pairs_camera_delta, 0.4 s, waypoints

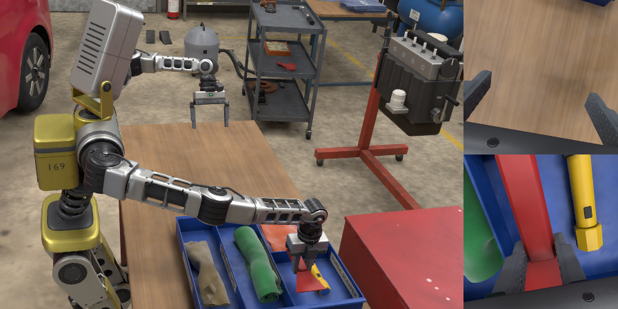R 205 334 1579, -9 84 53, 97 -5 23, 31. L -78 -109 1962, 4 99 11, -96 7 -26, 110. Base. Camera 1130, 7 -87 -49

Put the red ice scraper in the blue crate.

R: position x=-1 y=+10 z=+5 grip=-6 | L: position x=+0 y=+0 z=+0
